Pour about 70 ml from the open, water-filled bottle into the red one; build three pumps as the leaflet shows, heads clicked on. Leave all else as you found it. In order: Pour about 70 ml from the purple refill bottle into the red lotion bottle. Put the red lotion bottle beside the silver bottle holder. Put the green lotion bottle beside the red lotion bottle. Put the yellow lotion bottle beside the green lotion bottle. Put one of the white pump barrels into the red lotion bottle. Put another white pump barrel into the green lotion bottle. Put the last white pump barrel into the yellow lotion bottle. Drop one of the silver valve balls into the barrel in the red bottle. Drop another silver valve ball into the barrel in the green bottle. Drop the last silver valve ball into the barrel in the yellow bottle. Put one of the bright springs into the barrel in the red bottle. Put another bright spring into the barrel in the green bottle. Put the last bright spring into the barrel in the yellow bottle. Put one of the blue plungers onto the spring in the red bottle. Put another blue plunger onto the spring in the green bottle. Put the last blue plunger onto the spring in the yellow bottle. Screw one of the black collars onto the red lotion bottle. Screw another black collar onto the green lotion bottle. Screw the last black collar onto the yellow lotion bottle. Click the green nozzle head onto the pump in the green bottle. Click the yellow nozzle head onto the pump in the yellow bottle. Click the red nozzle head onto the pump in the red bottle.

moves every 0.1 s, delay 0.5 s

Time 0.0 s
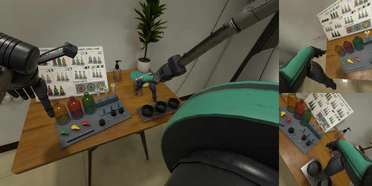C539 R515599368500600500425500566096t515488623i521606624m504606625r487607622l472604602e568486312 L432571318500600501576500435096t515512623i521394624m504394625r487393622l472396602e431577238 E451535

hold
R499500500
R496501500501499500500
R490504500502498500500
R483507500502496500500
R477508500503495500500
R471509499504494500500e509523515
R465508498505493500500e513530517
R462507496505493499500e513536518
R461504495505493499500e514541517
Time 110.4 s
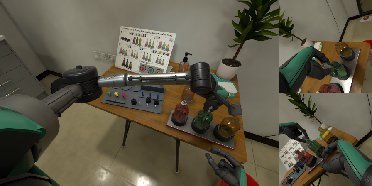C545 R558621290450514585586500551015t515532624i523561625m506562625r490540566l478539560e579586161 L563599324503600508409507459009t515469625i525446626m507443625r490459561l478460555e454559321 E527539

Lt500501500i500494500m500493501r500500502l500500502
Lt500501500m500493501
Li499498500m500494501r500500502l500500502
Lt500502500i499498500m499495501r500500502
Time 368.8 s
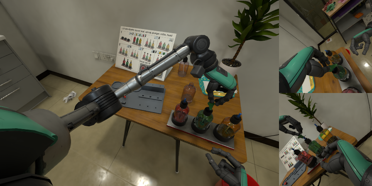C545 R558621290450514585586500551015t515532624i523562625m506562625r490540566l479539560e603576179 L563588324506600498408506539001t515461624i523444625m507445625r490460566l479461560e467572313 E527539

L498491501t500499500
Lt500498500
hold
Lt500498500
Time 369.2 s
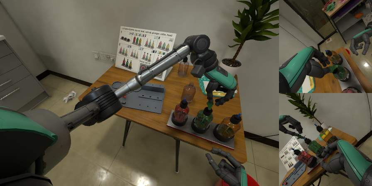C545 R558621290450514585586500551015t515532624i523562625m506562625r490540566l479539560e603576178 L563588324505600498408506539006t515464625i523443626m507444625r490460566l479461560e467572313 E527539

hold
hold
L499500500500500499500
L497501500499500495500
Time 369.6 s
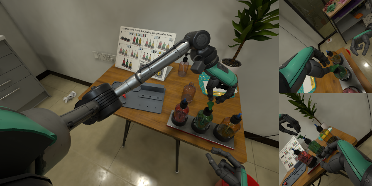C545 R558621290450514585586500551015t515532624i523562625m506562625r490540566l479539560e603576178 L563585325506600498408506539005t515464625i523444626m507444625r490460566l479461560e467571313 E527539

L495502500498500492500
L494503500498500490500
L494503500498500490500
L494503500497500490500
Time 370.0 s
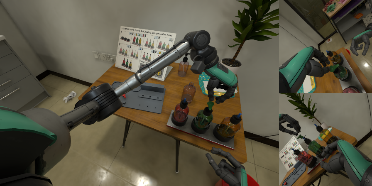C545 R558621290450514585586500551015t515532624i523562625m506562625r490540566l479539560e603576178 L563585325506600498408506539004t515463625i523444626m507444625r490460566l479461560e466571313 E527539

L494503500497500490500
hold
L498501500500500498500
hold
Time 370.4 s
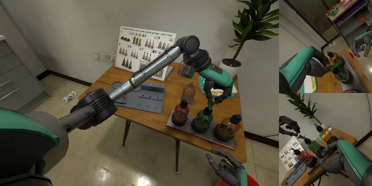C545 R558621290450514585586500551015t515532624i523562625m506562625r490540566l479539560e603576178 L561586325517598496409518539004t515463625i523444626m507444625r490460566l479461560e462575312 E527539

hold
L500502501
L499504501
L500505501
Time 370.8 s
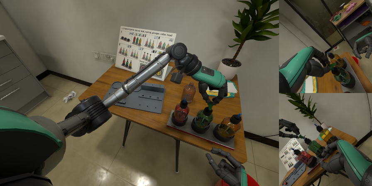C545 R558621290450514585586500551015t515532624i523562625m506562625r490540566l479539560e603576178 L560587325527596493412528538004t515463625i523444626m507444625r490460566l479461560e457580309 E527539

L501504500
L501502500500500502500t500500499
L502502500501500505500
L502501500501500507500t499500499
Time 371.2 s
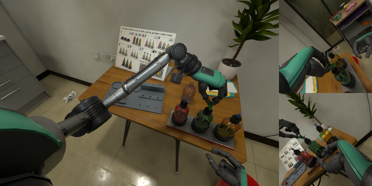C545 R558621290450514585586500551015t515532624i523562625m506562625r490540566l479539560e603576178 L559587325528596493412528538004t515463625i523444626m507444625r490460566l479461560e456581309 E527539

L502501499501500507500
L502501499501500507500
L502501500502500506500
L502501500502500506500
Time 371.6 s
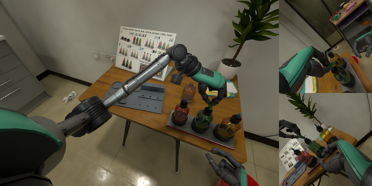C545 R558621290450514585586500551015t515532624i523562625m506562625r490540566l479539560e603576179 L560588325526596493412527538004t515462624i523444626m507444625r490460566l479461560e457581309 E527539

L502501500501500506500t500500501m499500501
L503501500501500507500
L502501500501500507500i501500500
L501501499
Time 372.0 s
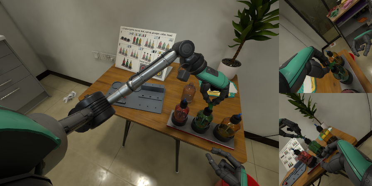C545 R558621290450514585586500551015t515532624i523562625m506562625r490540566l479539560e603576178 L560588325517598495409518539004t515463624i523444626m507444625r490460566l479461560e460578311 E527539

hold
Lm501498501
hold
Lt501500499
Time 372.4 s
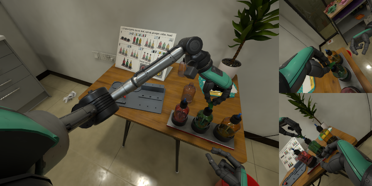C545 R558621290450514585586500551015t515532624i523562625m506562625r490540566l479539560e603576178 L561588325508600497408509539003t515463625i523444626m506445625r490460566l479461560e463574312 E527539

L500503500i499500500m500498501
L500505500m500497501
L500507500
L499508500t500500501
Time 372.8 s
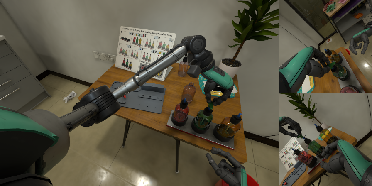C545 R558621290450514585586500551015t515532624i523562625m506562625r490540566l479539560e603576178 L561588325506600497408507539003t515463625i524444626m506445625r490460566l479461560e465573313 E527539

L499509500
L499509500
Lt500501500
Li501501499
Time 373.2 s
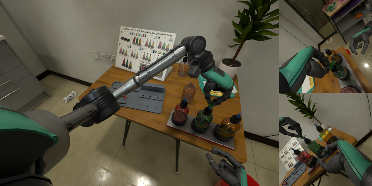C545 R558621290450514585586500551015t515532624i523562625m506562625r490540566l479539560e603576179 L562588325506600497408507539003t515462624i523444626m506444625r490460566l479461560e465573313 E527539

Lt499502500
Lm501497502
hold
hold
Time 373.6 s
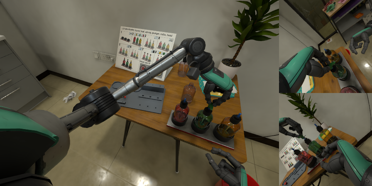C545 R558621290450514585586500551015t515532624i523562625m506562625r490540566l479539560e603576179 L562589325507600497408507539003t515462624i523443626m506444625r490460566l479461560e465574312 E527539

L499509500m500497503
L499510500i499500501
L499510501m500496503
L499510501t500501501
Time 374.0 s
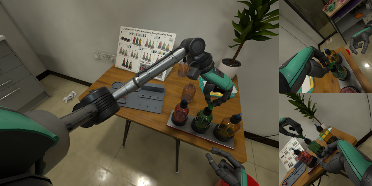C545 R558621290450514585586500551015t515532624i523562625m506562625r490540566l479539560e603576179 L562589325507600497408507539003t515462624i524444625m506444624r490460566l479461560e465574312 E527539

hold
Li500499500
hold
L499509501t500502500m500496503
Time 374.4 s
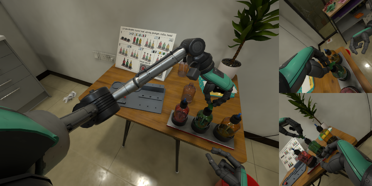C545 R558621290450513585586500551015t515532624i523562625m506562625r490540566l479539560e603576179 L562590325507600498408508539003t515463624i524444625m506445625r490460566l479461560e465574312 E527539

L499503501
L499495501
L499488501t500502501m501496503
L499482500t500503500i500498500m501495501
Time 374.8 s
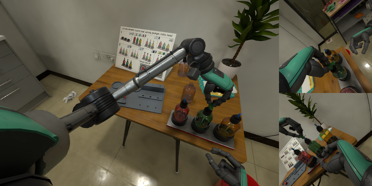C545 R558621290450514585586500551015t515532624i523562625m506562625r490540566l479539560e603576179 L562589325507600498408508539003t515462625i524444626m506444625r490460566l479461560e465574312 E527539

L496483501t500507500i500492500m500494498
L492487504500499500500t500512500i500487500m499490498
L484496509500497501500t500511500i500489500m499492498
L476502514500495501500i500493500
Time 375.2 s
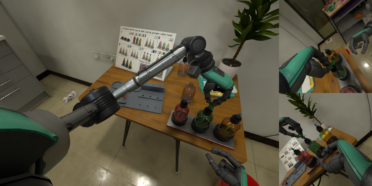C545 R558621290450514585586500551015t515532624i523562625m506562625r490540566l479539560e603576178 L561588325506600497408507539006t515464625i524443626m506441627r490460566l479461560e465573312 E527539

L466507519500493501500
L459508523500491500500
L455510525500490501500
L454511525500491501500
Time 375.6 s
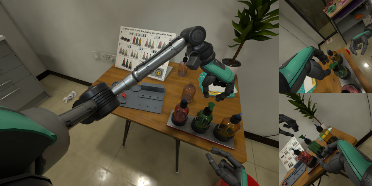C545 R558621290450514585586500551015t515532624i523562625m506562625r490540566l479539560e603576179 L559582326506600497408507538025t515473625i524434626m506432626r490460566l479461560e465571314 E527539

L455513525500491501500
L456515525500491501500
L456517525500490501500
L456518524500490501500
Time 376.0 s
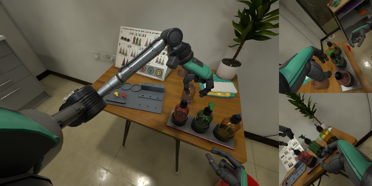C545 R558621290450514585586500551015t515532624i523562625m506562625r490540566l479539560e603576178 L545585334506600498404506527033t515477625i524429626m506430625r490460566l479461560e453574314 E527539

L457520524500490502500
L457520524500491502500
L457520525501491501500
L457520525501490501500
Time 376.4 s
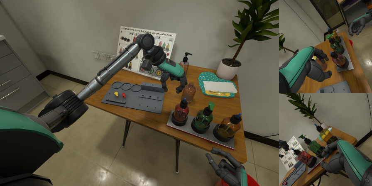C545 R558621290450514585586500551015t515532624i523562625m506562625r490540566l479539560e603576178 L526591345505600499401505514033t515477625i524429626m506430625r490460566l479461560e437576312 E527539

L457520524500490501500
L457519524500490501500
L457519524500491501500
L457520525500491502500
